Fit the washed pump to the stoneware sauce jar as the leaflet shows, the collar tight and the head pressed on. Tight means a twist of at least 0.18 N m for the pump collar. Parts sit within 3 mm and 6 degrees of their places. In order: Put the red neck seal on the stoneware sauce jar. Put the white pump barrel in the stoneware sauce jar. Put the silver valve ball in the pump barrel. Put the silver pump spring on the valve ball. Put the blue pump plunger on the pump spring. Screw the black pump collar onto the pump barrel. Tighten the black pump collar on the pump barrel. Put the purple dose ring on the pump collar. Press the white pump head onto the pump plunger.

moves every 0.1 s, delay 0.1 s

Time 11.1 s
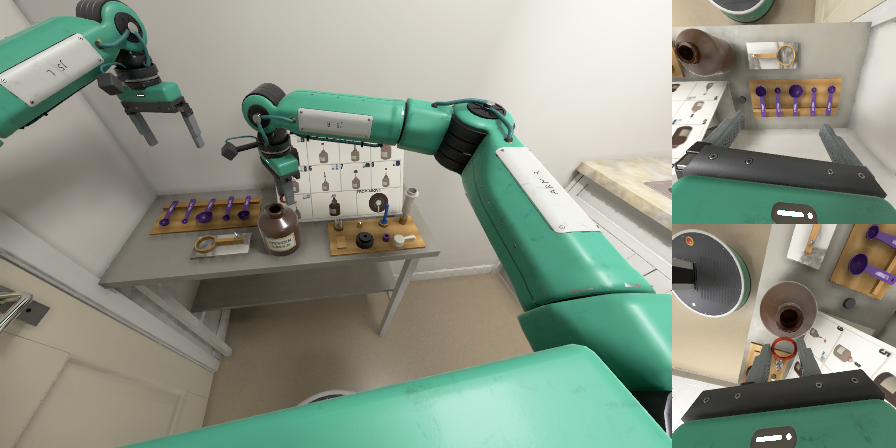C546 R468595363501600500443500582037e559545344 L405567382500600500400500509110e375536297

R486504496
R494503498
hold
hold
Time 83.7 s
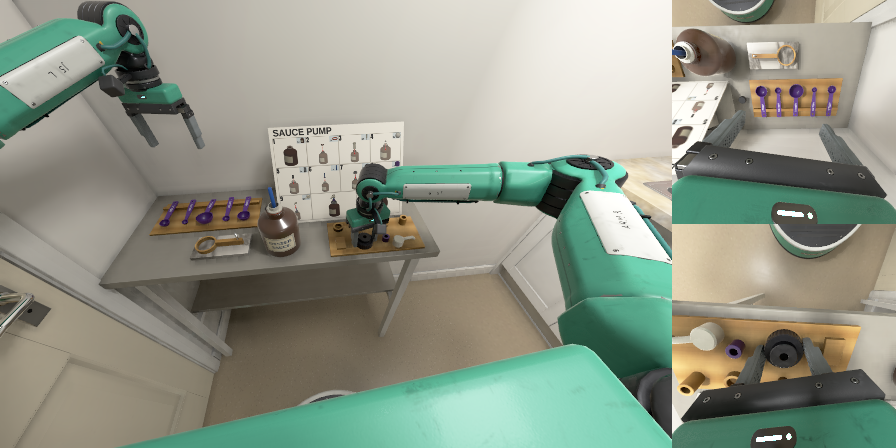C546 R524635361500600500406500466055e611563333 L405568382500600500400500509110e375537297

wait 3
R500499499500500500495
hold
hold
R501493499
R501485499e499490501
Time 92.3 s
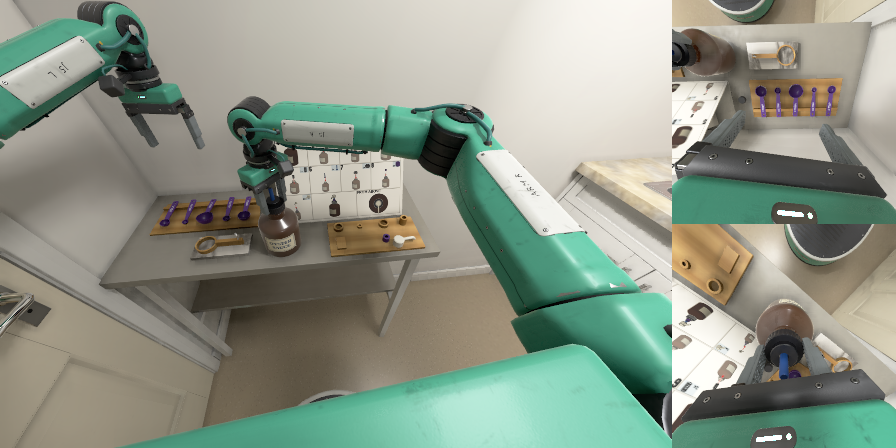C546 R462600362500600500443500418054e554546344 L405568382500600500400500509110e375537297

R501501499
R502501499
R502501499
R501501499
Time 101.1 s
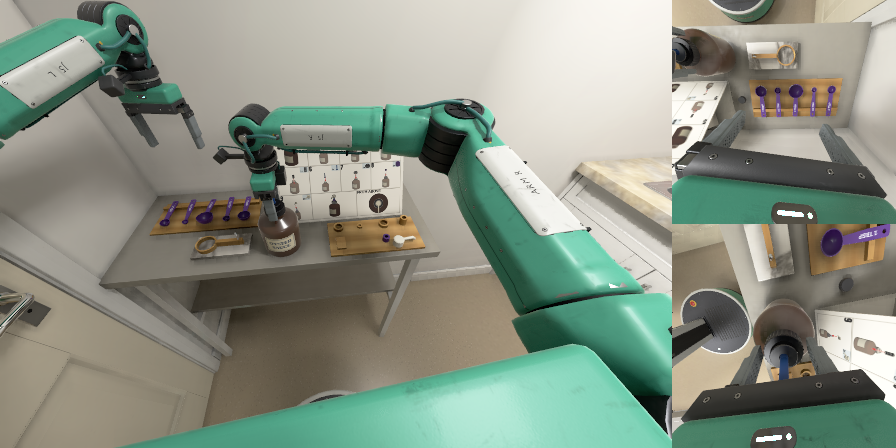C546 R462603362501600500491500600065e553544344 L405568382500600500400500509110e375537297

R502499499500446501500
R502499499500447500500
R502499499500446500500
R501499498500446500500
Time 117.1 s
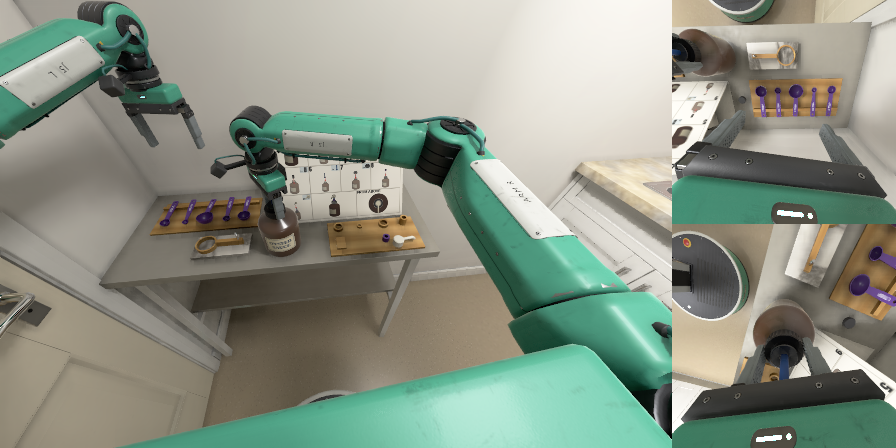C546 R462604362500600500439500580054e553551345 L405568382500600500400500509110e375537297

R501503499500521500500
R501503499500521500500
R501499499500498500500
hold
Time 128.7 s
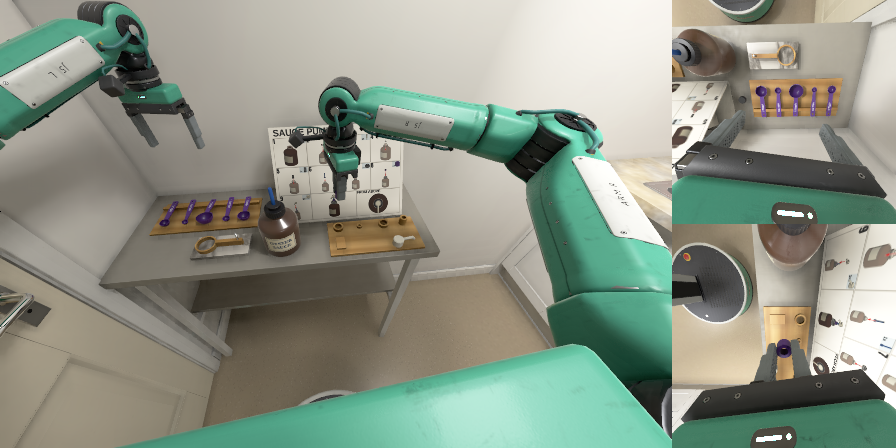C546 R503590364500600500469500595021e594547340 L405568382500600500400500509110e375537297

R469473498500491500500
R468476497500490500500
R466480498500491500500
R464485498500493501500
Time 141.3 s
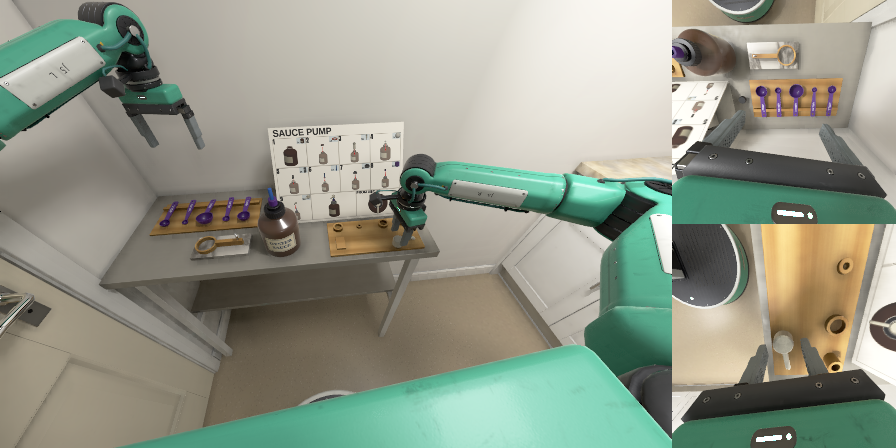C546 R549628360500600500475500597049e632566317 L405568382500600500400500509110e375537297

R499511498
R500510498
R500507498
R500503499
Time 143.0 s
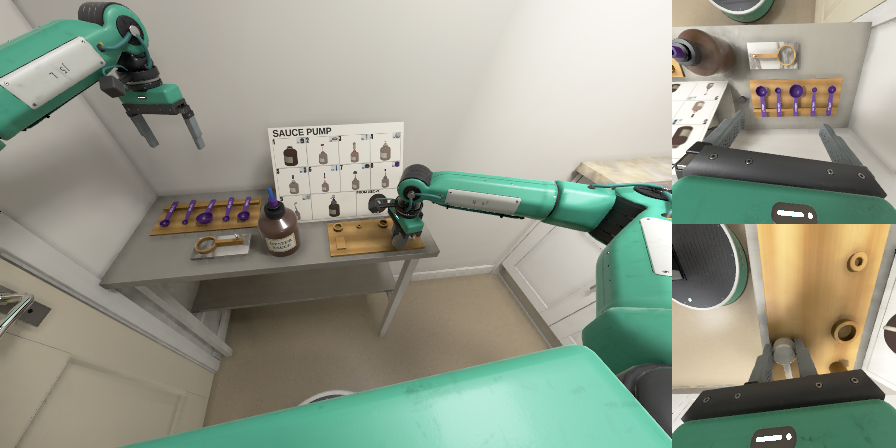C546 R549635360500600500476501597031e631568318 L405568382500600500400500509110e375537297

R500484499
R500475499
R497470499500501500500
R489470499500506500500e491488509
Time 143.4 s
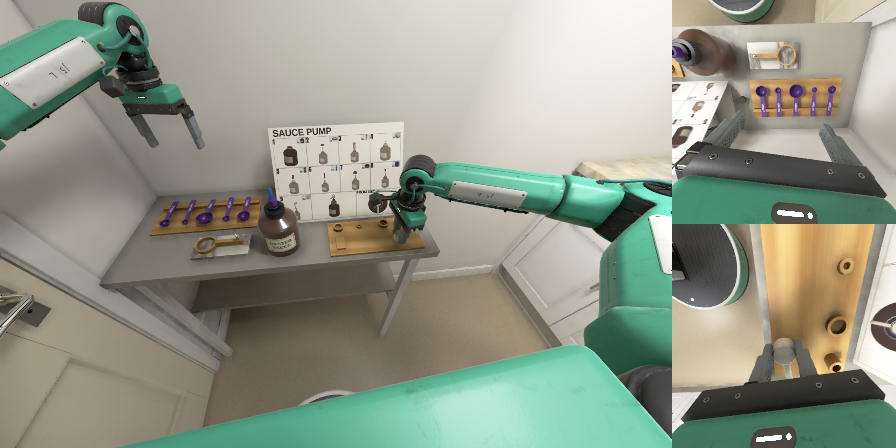C546 R549629360500600500476500597031e632566317 L405568382500600500400500509110e375537297

R480472499500512500500e485489514
R474475500500515500500e481491517
R472478501500517500500
R471479501500517500500
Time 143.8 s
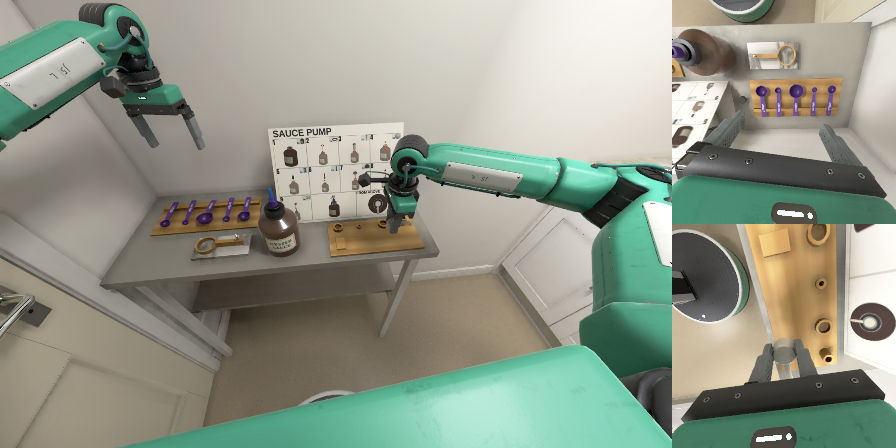C546 R540616360500600500494500600031e627561322 L405568382500600500400500509110e375537297

R471478501501516500500
R471477500501517500500
R471478500500517500500
R472479500500517500500
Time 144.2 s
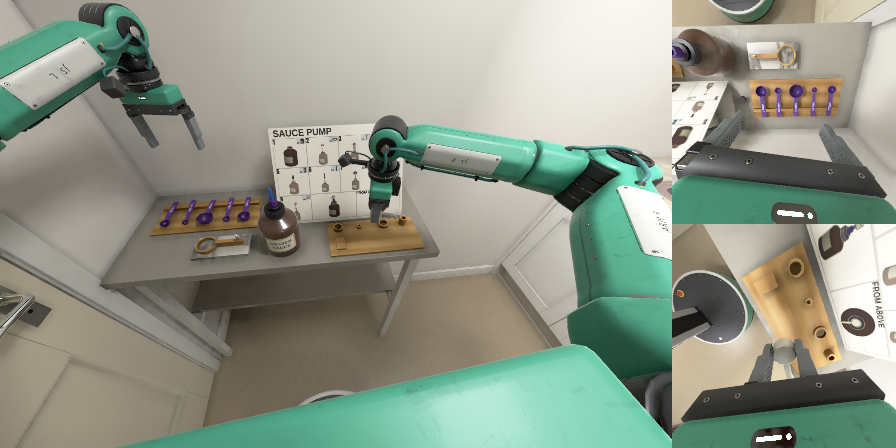C546 R527607361500600500520500598031e616558330 L405568382500600500400500509110e375537297

R472479500500517501500
R471479500500517501500e472488513
R471478500500517500500e471484512
R471477500501517500500e471487511
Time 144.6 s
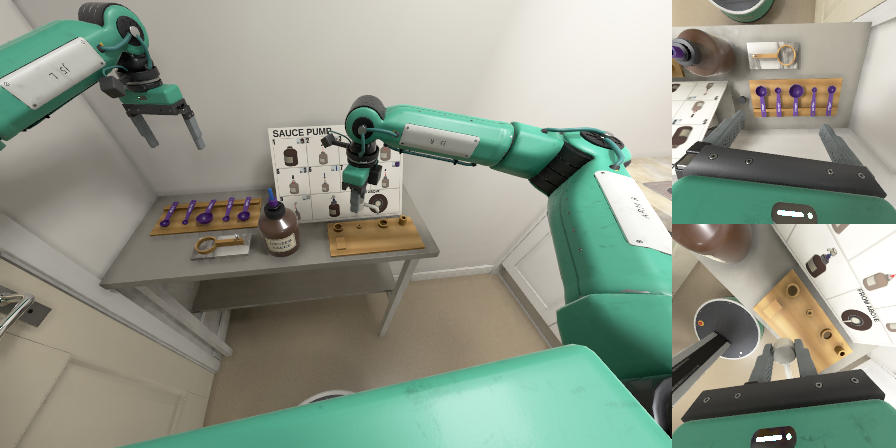C546 R514597361500600500545500589031e605553335 L405568382500600500400500509110e375537297

R471477501501516500500e470488510
R471478501500516500500
R472479500500517500500
R472478499500517500500
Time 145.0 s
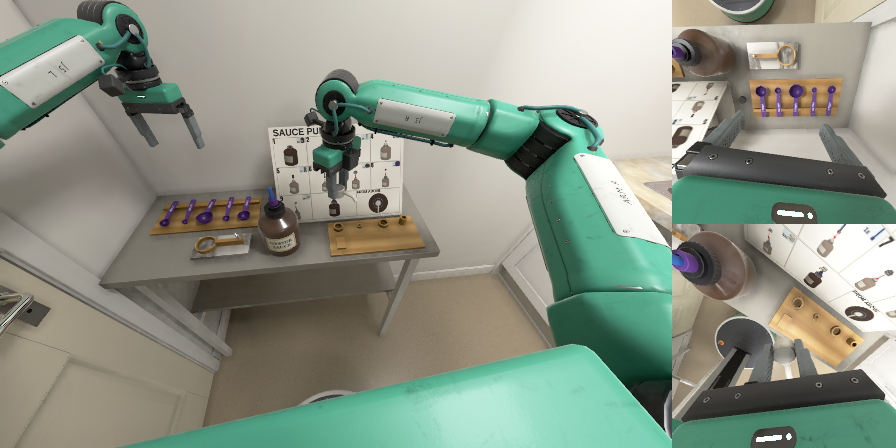C546 R503589362500600500563500578031e593546340 L405568382500600500400500509110e375537297

R472478499500517500500
R470479500501517500500
R468481500501516501500
R465487499500516501500
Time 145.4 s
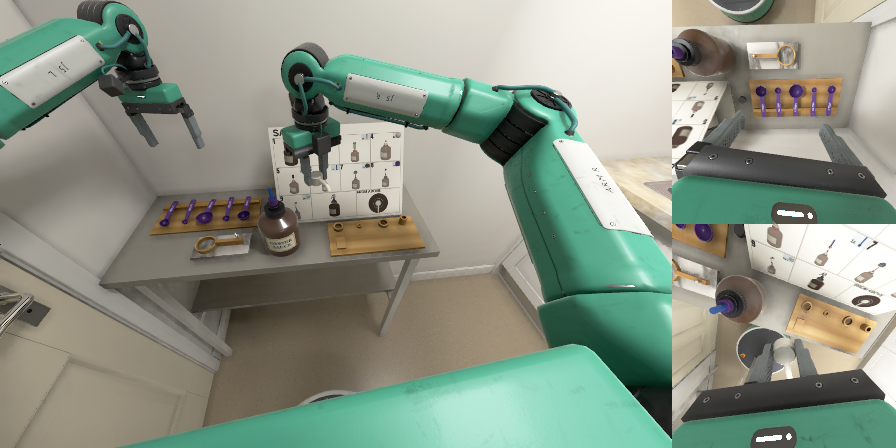C546 R489578362500600500583500556031e580540342 L405568382500600500400500509110e375537297

R462493500500516500500
R461496500501515500500
R462497499501514501500
R468501498500512501500
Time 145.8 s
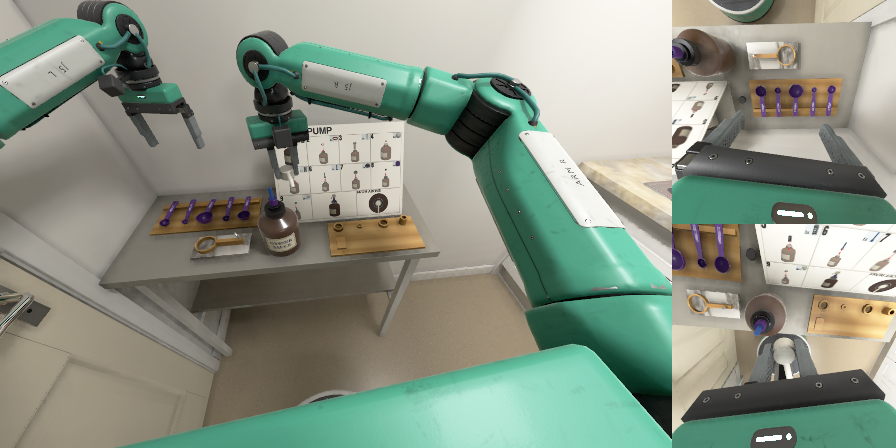C546 R472576363500600500594500535031e563536343 L405568382500600500400500509110e375537297

R477508498500509500500
R486512498
R493512498
R498507499
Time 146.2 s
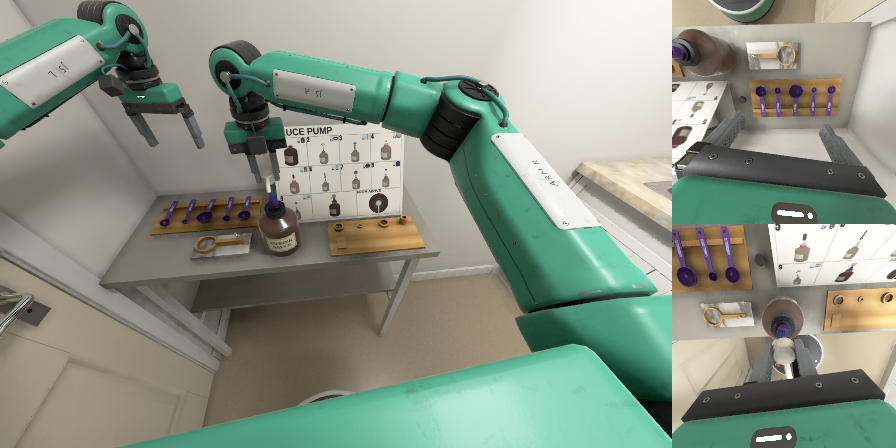C546 R462579362501600500597500524031e552537342 L405568382500600500400500509110e375537297

R501502499
hold
hold
hold
hold
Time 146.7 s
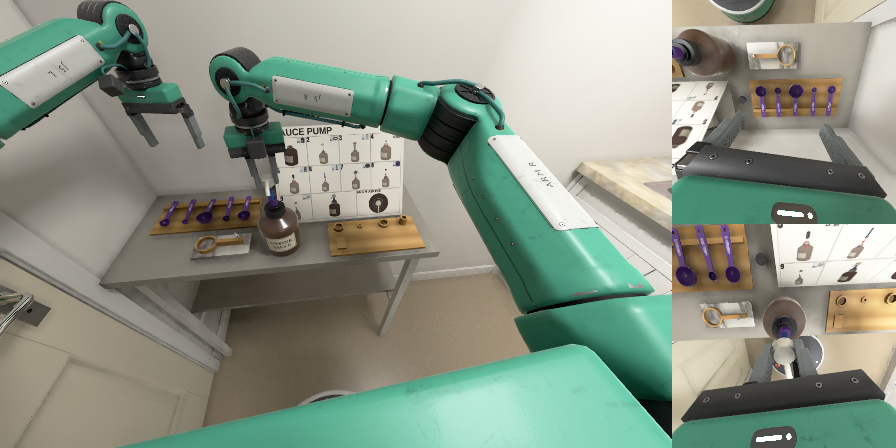C546 R461581362500600500597500524031e552538342 L405568382500600500400500509110e375537297

R502499499
R503499499
hold
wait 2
R501501499
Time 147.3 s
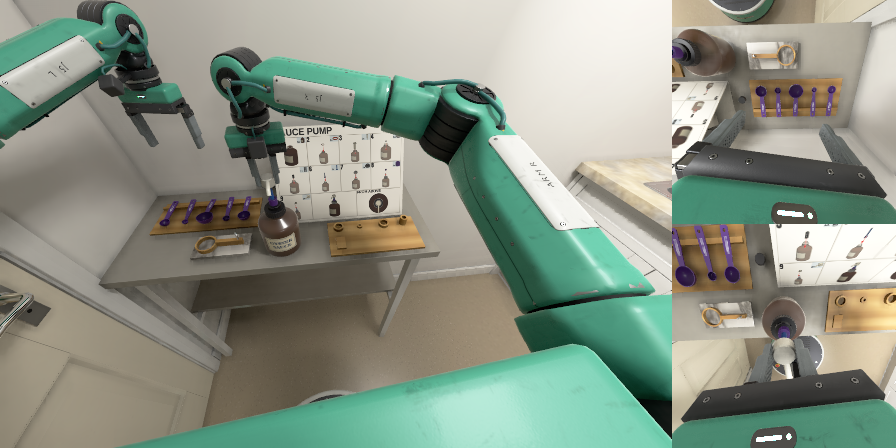C546 R462581362500600500597500524031e552538342 L405568382500600500400500509110e375537297

R501503499
R501503499
R501503499
hold
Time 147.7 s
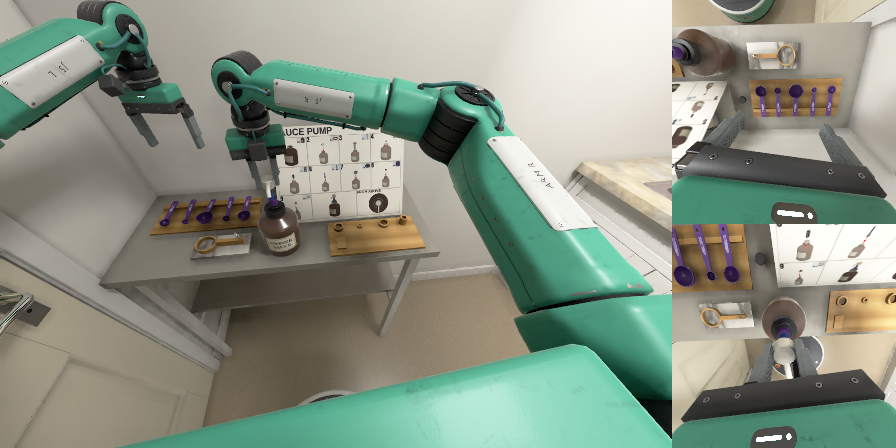C546 R462582362500600500597500524031e552539343 L405568382500600500400500509110e375537297

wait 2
R502499499
hold
R502500500
R502501499
R502501499
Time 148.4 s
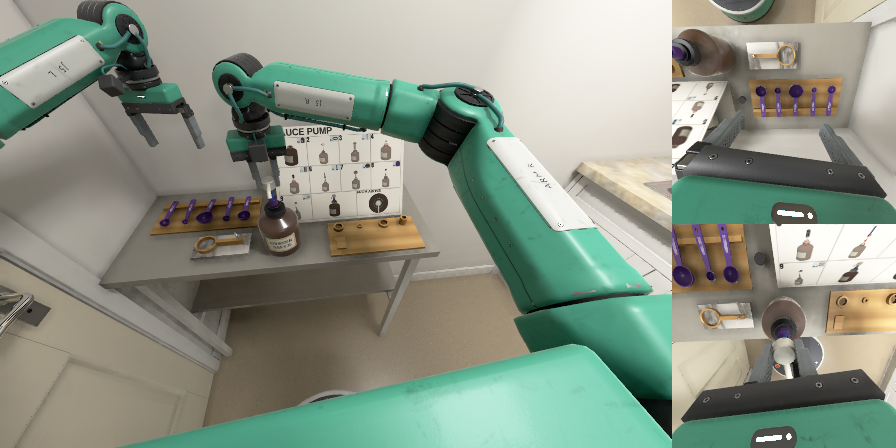C546 R462583363500600500597500524031e552539343 L405568382500600500400500509110e375537297

R501501499
R501502499
R502502499
R502502499
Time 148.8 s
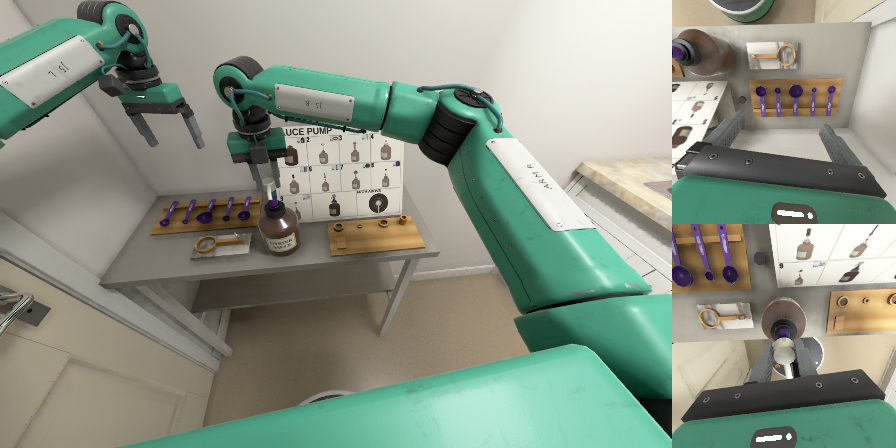C546 R462584363500600500597500524031e552540343 L405568382500600500400500509110e375537297

R502502499
R501502499
R501503499
R502499499
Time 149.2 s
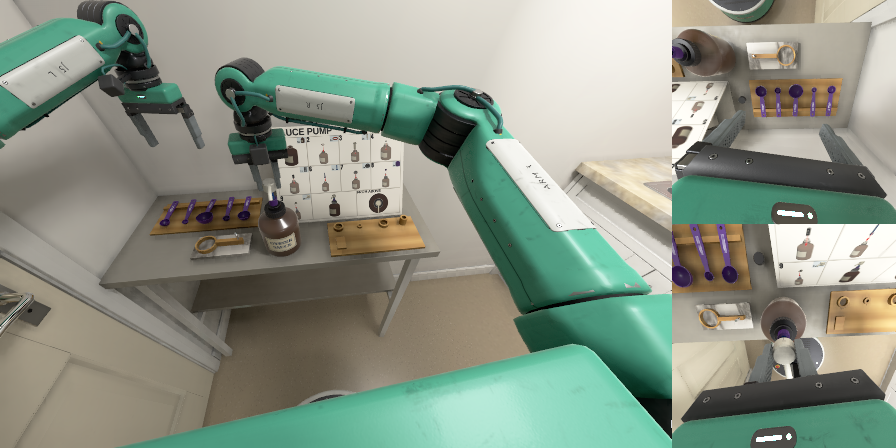C546 R462585363500600500597500524031e553540343 L405568382500600500400500509110e375537297

hold
hold
hold
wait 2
R501499498
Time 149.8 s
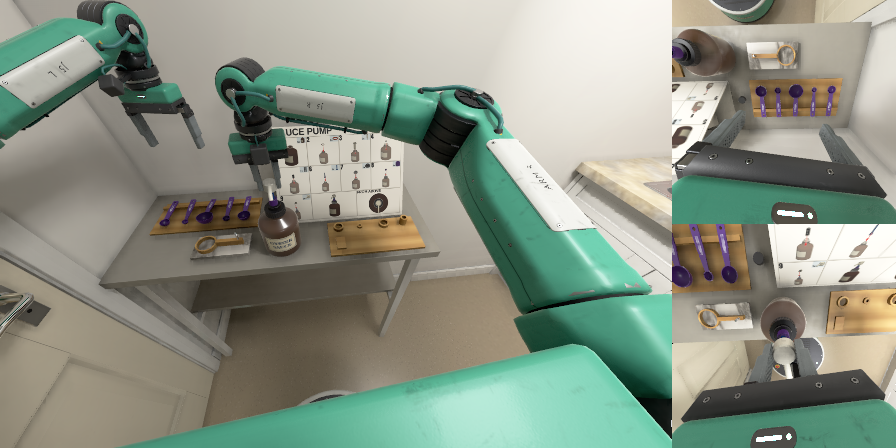C546 R462585363500600500597500524031e553540343 L405568382500600500400500509110e375537297

R500499498
hold
R500500499
R501501499
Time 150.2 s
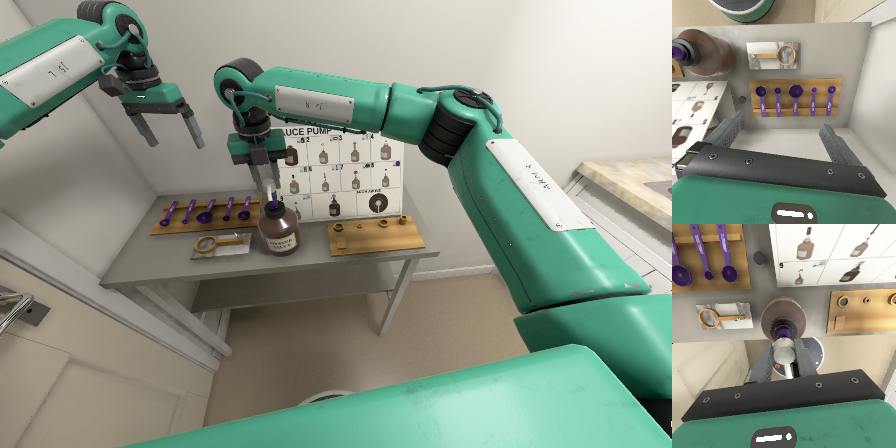C546 R462585362500600500597500524031e552540343 L405568382500600500400500509110e375537297

R501501499
R501501499
hold
R501502499
R502503499
R502503499
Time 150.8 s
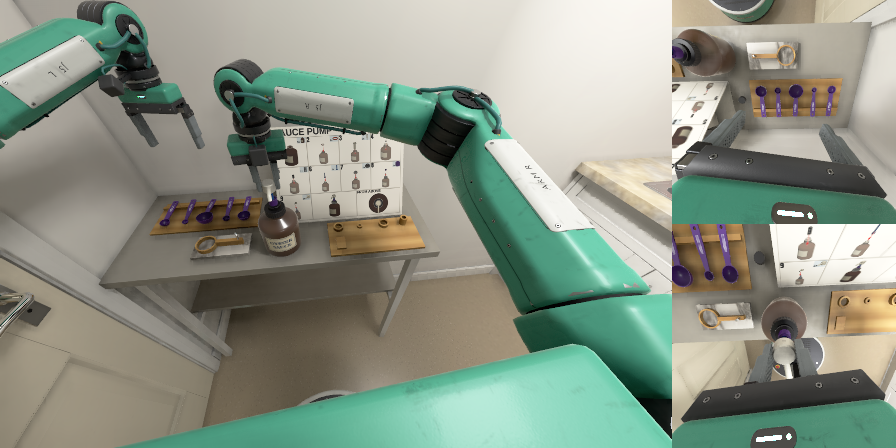C546 R461585362500600500597500524031e552540343 L405568382500600500400500509110e375537297

R502503499
R501504499
R501505499
hold
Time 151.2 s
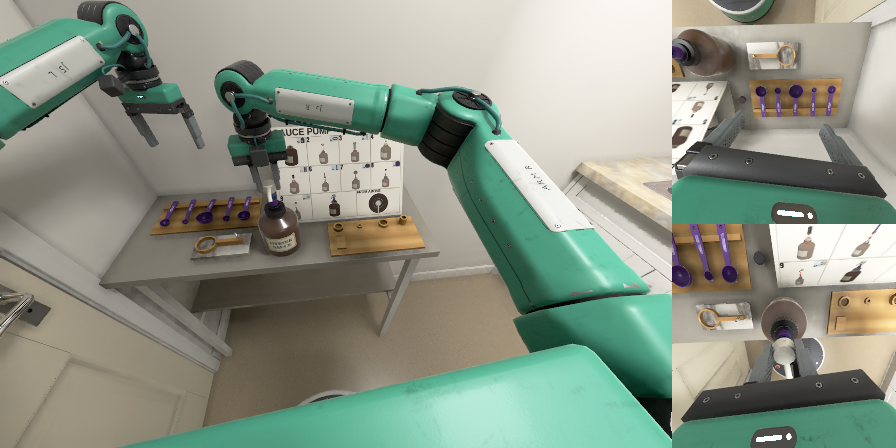C546 R462586363500600500597500524031e552540343 L405568382500600500400500509110e375537297

R502505499
R501506500
R501506500
R501505499
hold
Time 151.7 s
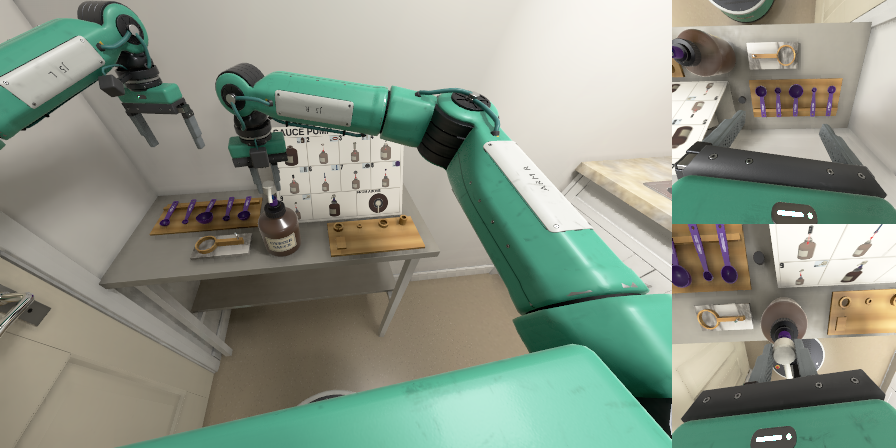C546 R461587363500600500597500524031e552541343 L405568382500600500400500509110e375537297

R501505499
R501506499
hold
R501507499
R501508498
R501509499
R502510499
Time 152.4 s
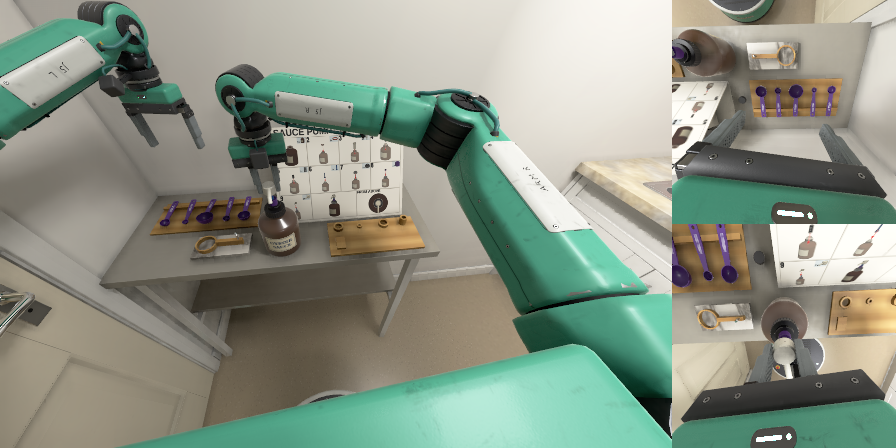C546 R461587363500600500597500524031e552541344 L405568383500600500400500509110e375537297

hold
R502511500
R501512500
R501500500500500500500
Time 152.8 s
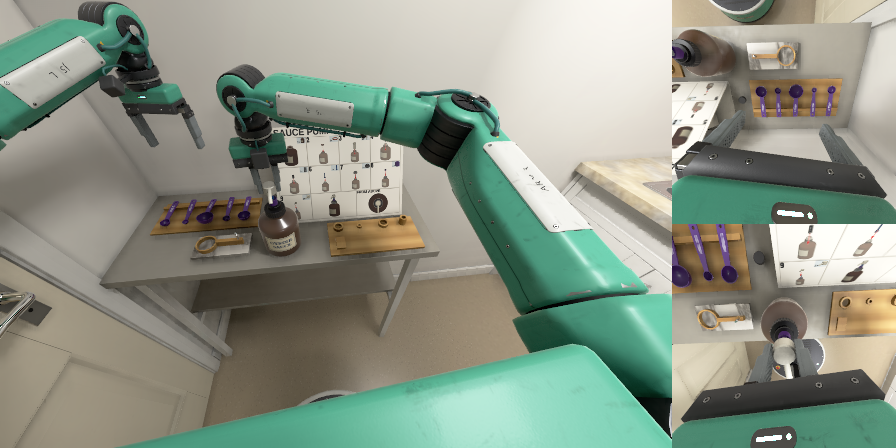C546 R461587363500600500597500524031e552541344 L405568383500600500400500509110e375537298

R501499499
hold
hold
hold
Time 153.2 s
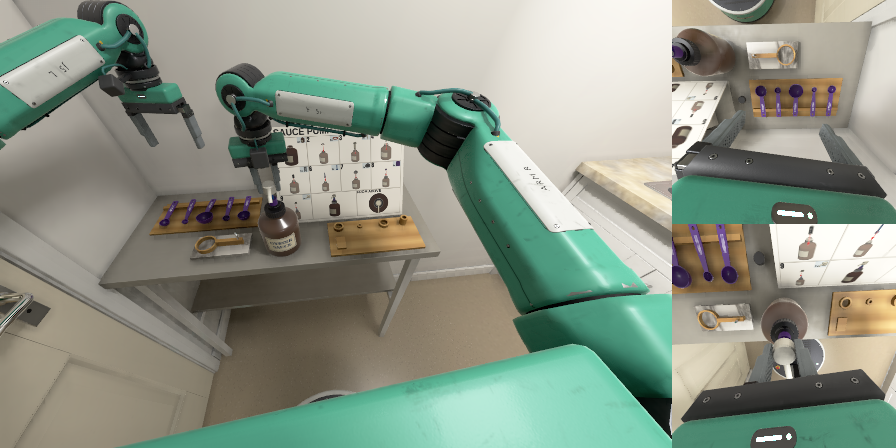C546 R462587363500600500597500524031e552541343 L405568382500600500400500509110e375537297

hold
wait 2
R502499499
R502498499
hold
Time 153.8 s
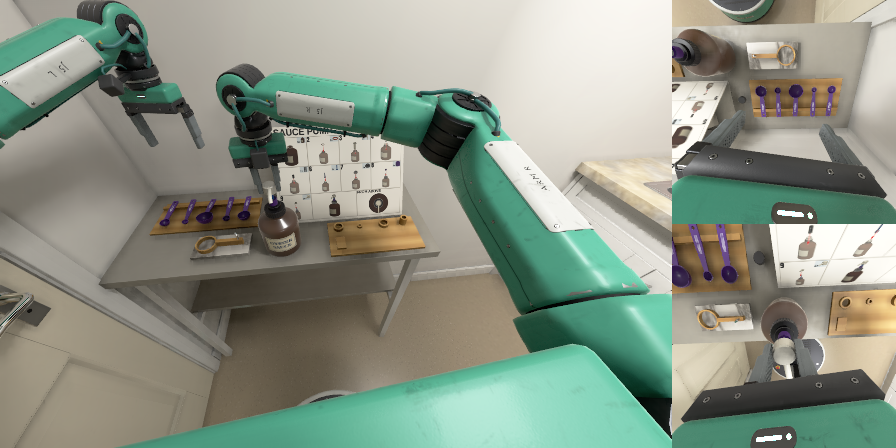C546 R462587363500600500597500524031e553541343 L405568382500600500400500509110e375537297

R501498499
R501498499
R501497499
R502496499
R502495498
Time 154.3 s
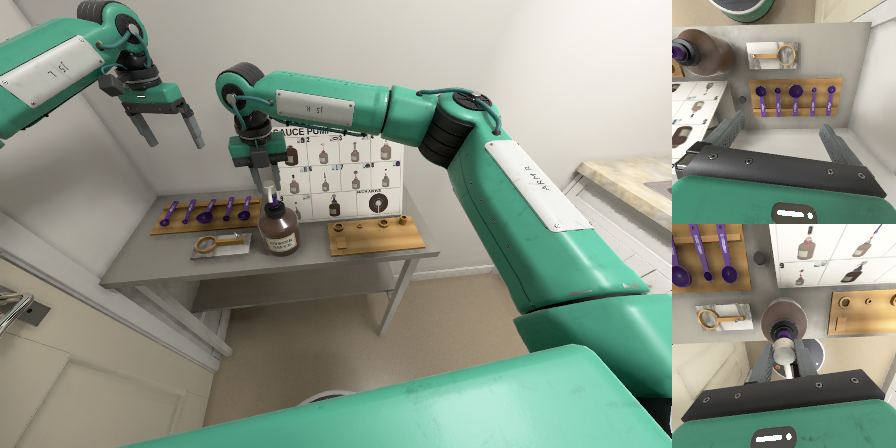C546 R462586363500600500597500524031e553541343 L405568382500600500400500509110e375537297

R502495498
R501495499
R501495499
R501495499
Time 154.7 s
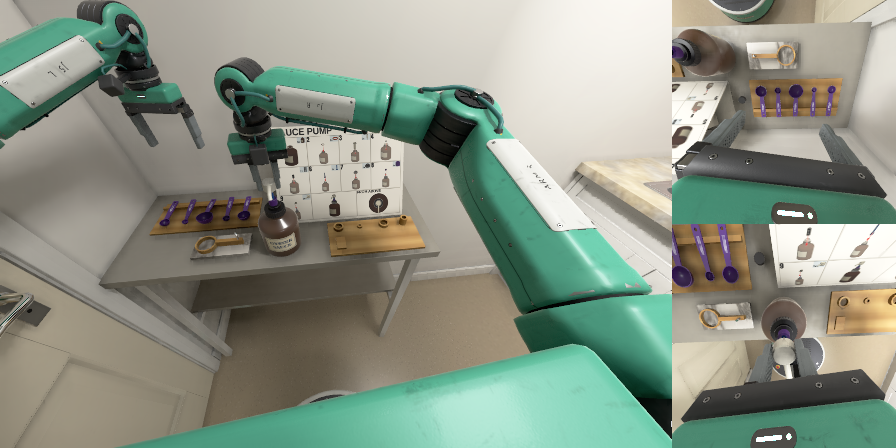C546 R462584362500600500597500524031e553540343 L405568382500600500400500509110e375537297

R501495499
hold
R502498499
R502498499
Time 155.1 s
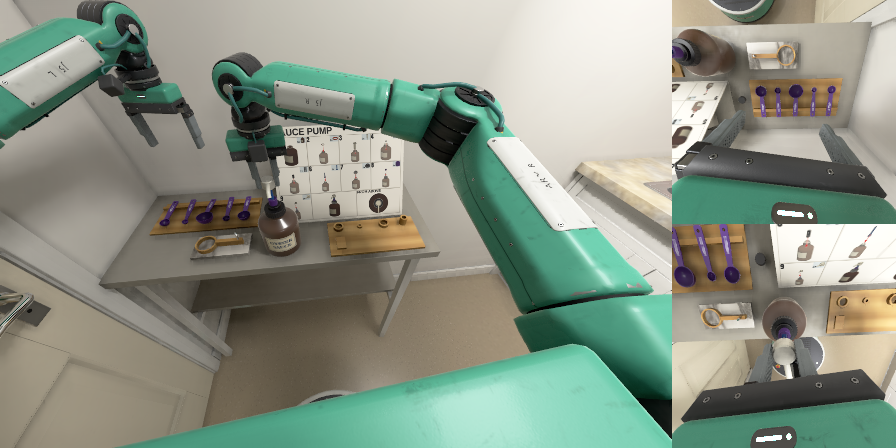C546 R462583362500600500597500524031e552539343 L405568382500600500400500509110e375537297

hold
R501498499
hold
R501498499
hold
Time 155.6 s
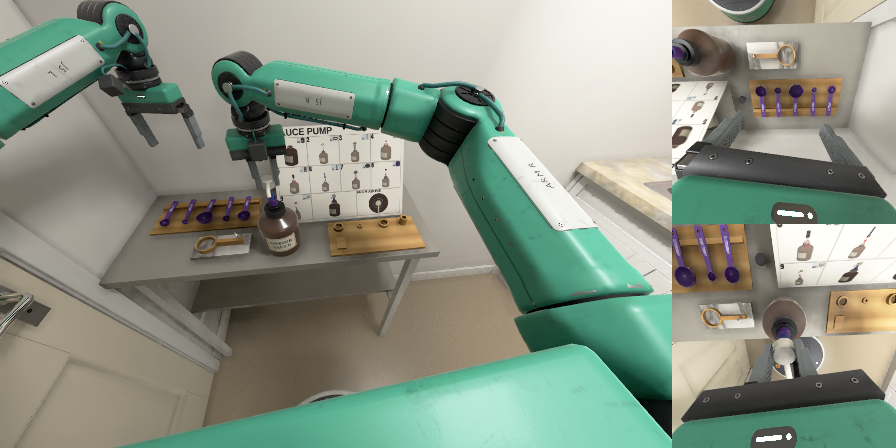C546 R462582362500600500597500524031e552539343 L405568382500600500400500509110e375537297

hold
R502497499
hold
R501499499
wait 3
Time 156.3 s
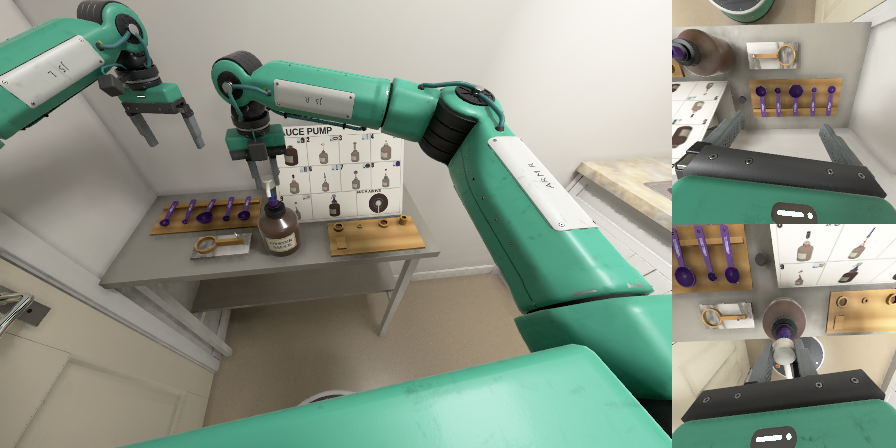C546 R462582362500600500597500524031e552539343 L405568382500600500400500509110e375537297

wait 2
R502500499
R502502499
R502504498
R501504498
R501504499
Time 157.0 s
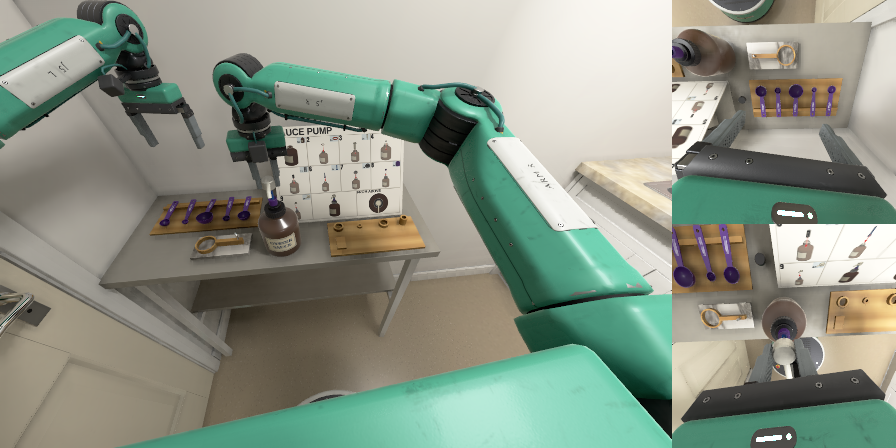C546 R462583362500600500597500524031e553539343 L405568382500600500400500509110e375537297

R501504499
R501504499
R501502499
R502501499
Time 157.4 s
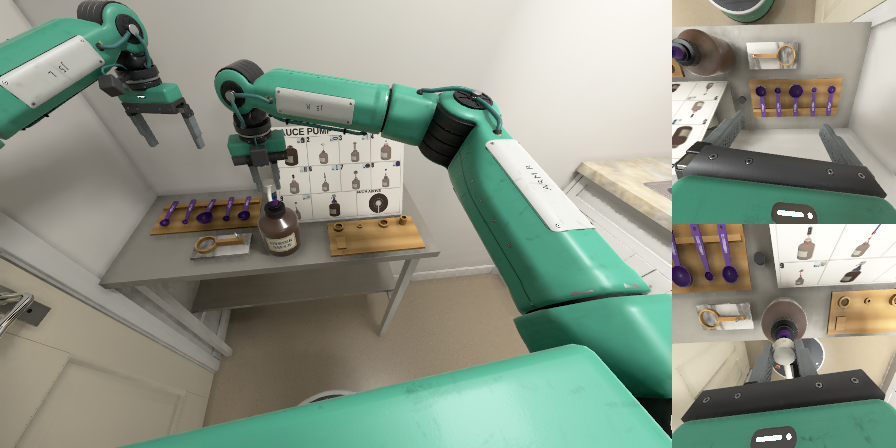C546 R462586362500600500597500524031e553540343 L405568382500600500400500509110e375537297

hold
R502500499
R501500499
R501500499
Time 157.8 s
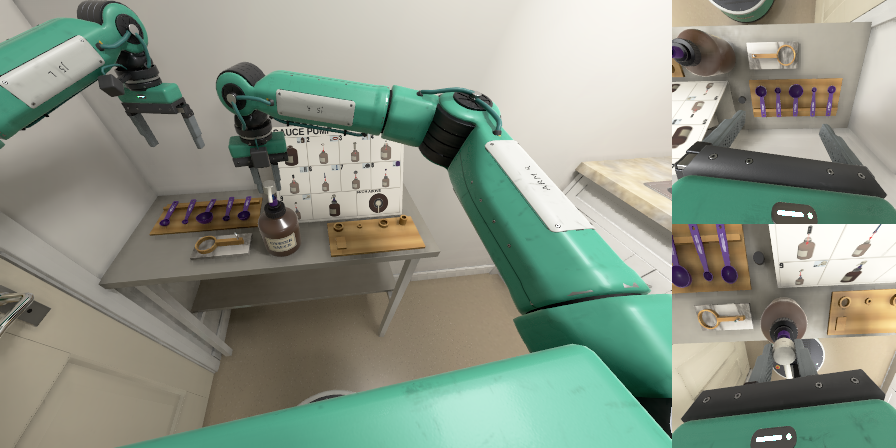C546 R462586362500600500597500524031e553541343 L405568382500600500400500509110e375537297

hold
R502500499
hold
R501500499
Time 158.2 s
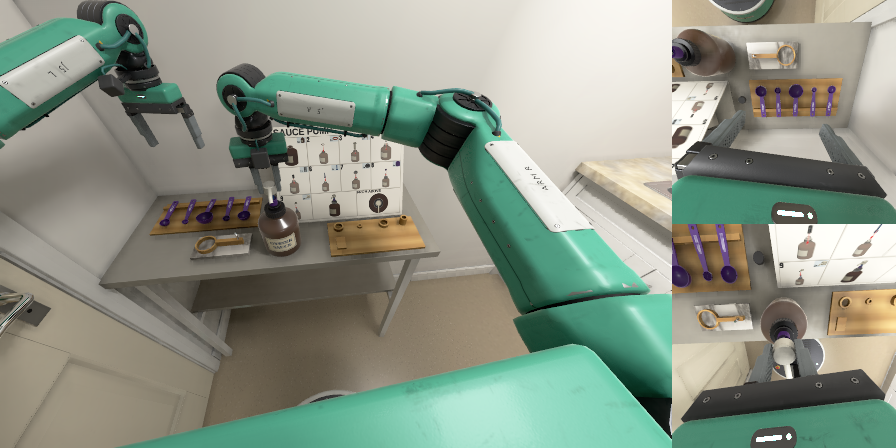C546 R462587362500600500597500524031e553541343 L405568382500600500400500509110e375537297

hold
R501501499
hold
R501499499
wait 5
R502499499500500500529
